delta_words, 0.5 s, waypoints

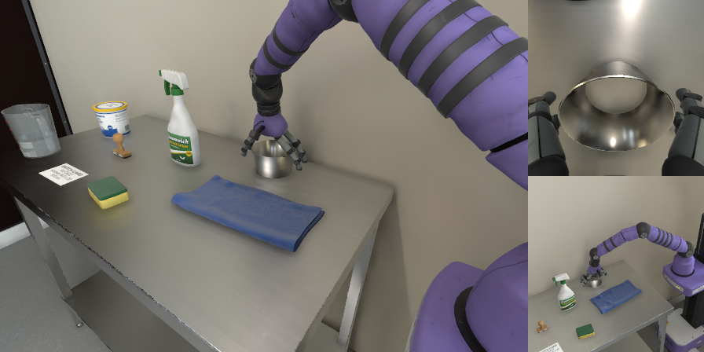R 30 358 759, 10 98 18, -87 0 49, 126, tips 18 -88 137, 18 88 138, -18 89 137, -18 -89 137. Camera 398, 0 48 88, 100 -1 0

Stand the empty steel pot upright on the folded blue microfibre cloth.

R right 0 close 5t500516509i500474510m500479510r500522510
